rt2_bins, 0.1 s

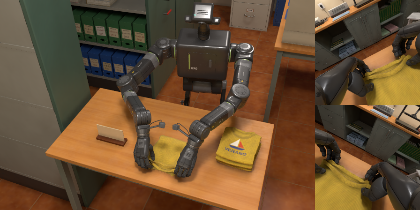R 696 -161 31, -7 27 -96, 99 -13 -10, 31, tips 15 24 124, 21 69 125, 4 69 125, -13 68 122, -28 70 109. L 712 -25 31, -15 -24 -96, -98 18 11, 32, tips 15 -23 124, 21 -71 125, 4 -69 125, -12 -68 122, -28 -69 110. Base. Camera 1717 157 1260, -75 -20 -64, -22 98 -5

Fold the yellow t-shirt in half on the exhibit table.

0 130 128 129 127 125 126 175 128 128 128 128 127 128 128 128 128 128 128 128 128 128 128 130 128 129 127 125 129 175 128 128 128 128 128 128 128 129 128 128 128 128 128 128 128 128 128 128
